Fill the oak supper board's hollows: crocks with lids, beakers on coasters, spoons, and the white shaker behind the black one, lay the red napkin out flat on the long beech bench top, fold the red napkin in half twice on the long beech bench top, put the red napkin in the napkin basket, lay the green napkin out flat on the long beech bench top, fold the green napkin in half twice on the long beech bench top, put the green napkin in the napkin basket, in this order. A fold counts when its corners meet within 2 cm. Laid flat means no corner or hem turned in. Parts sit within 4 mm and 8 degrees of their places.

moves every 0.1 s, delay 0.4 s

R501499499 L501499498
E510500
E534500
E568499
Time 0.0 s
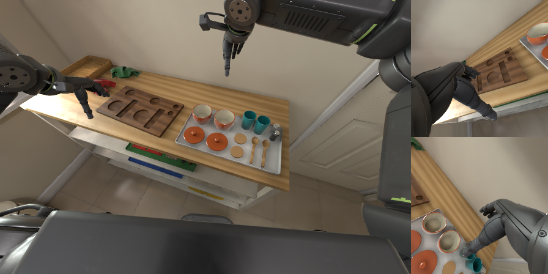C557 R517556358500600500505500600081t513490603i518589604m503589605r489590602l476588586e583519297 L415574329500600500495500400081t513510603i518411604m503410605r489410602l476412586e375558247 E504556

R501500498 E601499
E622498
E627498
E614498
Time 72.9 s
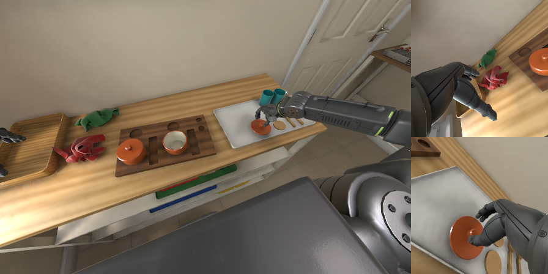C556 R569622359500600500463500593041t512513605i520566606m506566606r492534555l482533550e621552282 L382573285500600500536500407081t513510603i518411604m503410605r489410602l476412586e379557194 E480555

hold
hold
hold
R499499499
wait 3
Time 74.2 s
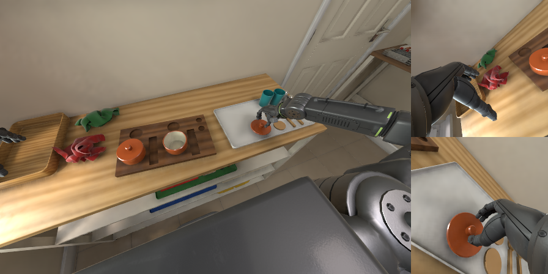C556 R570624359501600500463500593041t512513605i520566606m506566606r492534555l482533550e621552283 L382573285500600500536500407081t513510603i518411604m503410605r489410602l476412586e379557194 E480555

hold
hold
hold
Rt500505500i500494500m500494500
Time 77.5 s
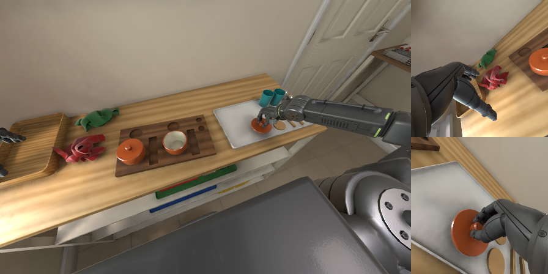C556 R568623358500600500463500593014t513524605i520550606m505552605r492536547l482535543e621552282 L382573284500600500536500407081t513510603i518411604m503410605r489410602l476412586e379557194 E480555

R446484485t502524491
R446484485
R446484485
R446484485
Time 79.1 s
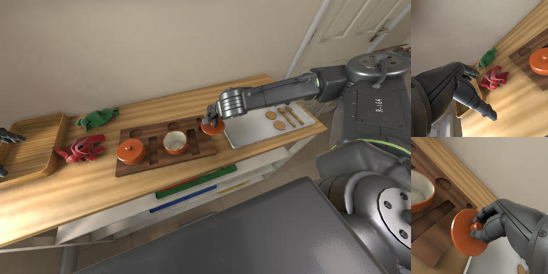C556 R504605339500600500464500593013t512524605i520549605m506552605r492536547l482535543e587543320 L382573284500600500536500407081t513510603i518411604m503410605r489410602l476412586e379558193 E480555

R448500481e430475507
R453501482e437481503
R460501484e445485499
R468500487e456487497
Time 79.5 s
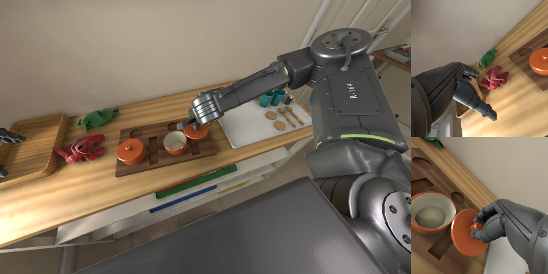C556 R487605333500600500463500593013t512524605i520549605m506552605r492536547l482535543e565534327 L383573284500600500536500407081t513510603i518411604m503410605r489410602l476412586e379557193 E480555

R476500491e466489495
R484501493e476492496
hold
R497499498
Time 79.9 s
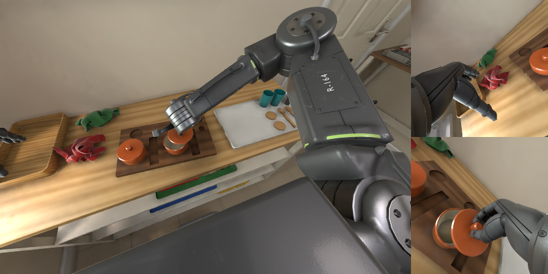C556 R473605328500600500463500593013t512524605i520549605m506552605r492536547l482535543e547528327 L383574284500600500536500407081t513510603i518411604m503410605r489410602l476412586e380558194 E480555

hold
hold
hold
hold
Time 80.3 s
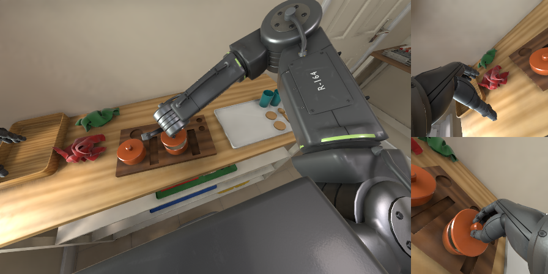C556 R469606326500600500463500593013t512524605i520549605m506552605r492536547l482535543e542526326 L383574284500600500536500407081t513510603i518411604m503410605r489410602l476412586e379558194 E480555

R502499499t504524490i497490496
hold
R503499500
hold
Rt502523491
hold
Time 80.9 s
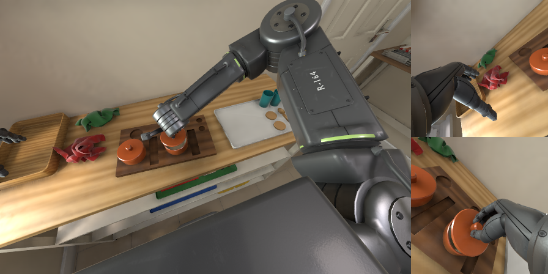C556 R469606326500600500463500593013t513525604i520549605m506552605r492536547l482535543e542526326 L383574284500600500536500407081t513510603i518411604m503410605r489410602l476412586e379558194 E480555

hold
R501500499
R501503499
R501505499
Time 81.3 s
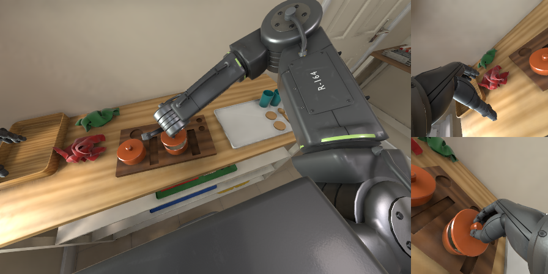C556 R469606326500600500463500593013t514525604i519550605m505552605r492536547l482535543e542526326 L383574284500600500536500407081t513510603i518411604m503410605r489410602l476412586e379558194 E480555

R502506499
R502506499t501523491
R502506499
R502507499
R502507499
R502507499
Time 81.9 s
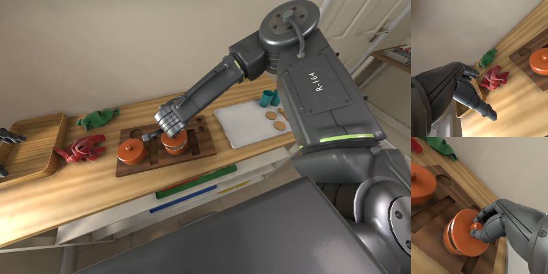C556 R469607326500600500463500593013t514525604i519550605m505552605r492536547l482535543e541528326 L383574284500600500536500407081t513510603i518411604m503410605r489410602l476412586e379558194 E480555

R502507499
R501506499
R501506499
R501506499
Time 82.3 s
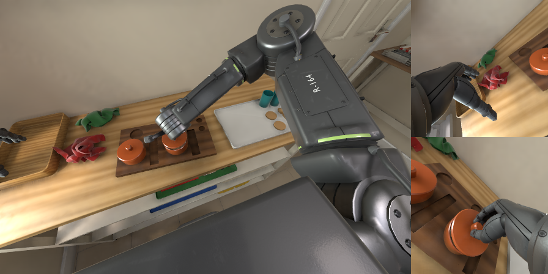C556 R469610326500600500463500593013t513525604i519550605m505552605r492536547l482535543e541529327 L383574284500600500536500407081t513510603i518411604m503410605r489410602l476412586e379558194 E480555

R502506499
R502506499t500522492m499487494
R502506499
R502499499
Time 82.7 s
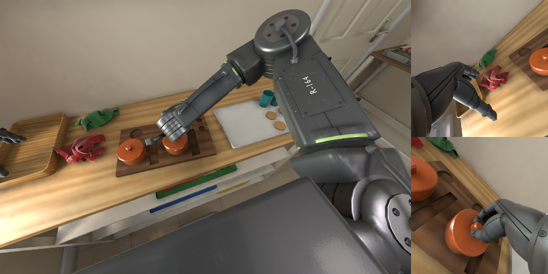C556 R469612326500600500463500593013t513525604i519550605m505552605r492536547l482535543e540531327 L383574284500600500536500407081t513510603i518411604m503410605r489410602l476412586e379558194 E480555

hold
R502499500
hold
hold
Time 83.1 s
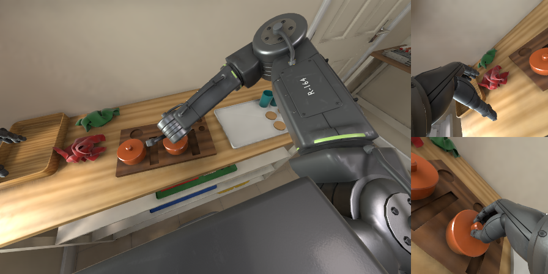C556 R469613326500600500463500593013t513525604i519550605m505552605r492536547l482535543e540532327 L383574284500600500536500407081t513510603i518411604m503410605r489410602l476412586e379558194 E480555

hold
hold
hold
R501500500
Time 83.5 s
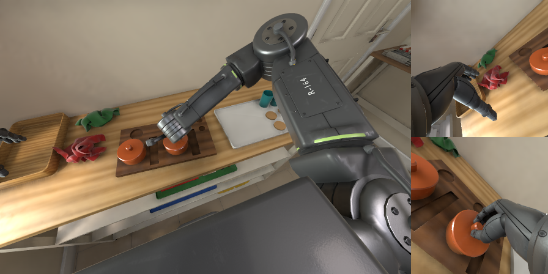C556 R469613326500600500463500593013t513525604i519550605m505552605r492536547l482535543e541532327 L383574284500600500536500407081t513510603i518411604m503410605r489410602l476412586e380558194 E480555

R501500501
hold
R501500501
R501500500
R501501500
hold
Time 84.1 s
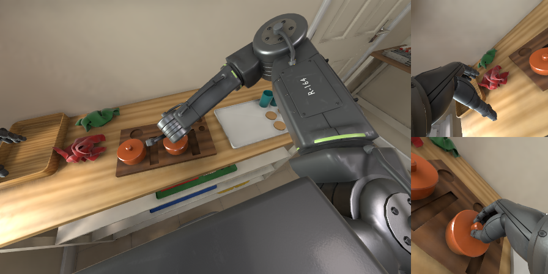C556 R469613326500600500463500593013t513525604i519550605m505552605r492536547l482535543e540532327 L383574284500600500536500407081t513510603i518411604m503410605r489410602l476412586e379558194 E480555

hold
R501500500
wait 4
R500498499
R500499499
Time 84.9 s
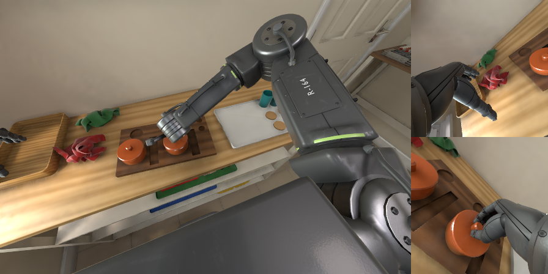C556 R469613327500600500463500593013t512525604i519550605m505552605r492536547l482535543e540532327 L383574284500600500536500407081t513510603i518411604m503410605r489410602l476412586e379558194 E480555

hold
R500500499
hold
R501501499
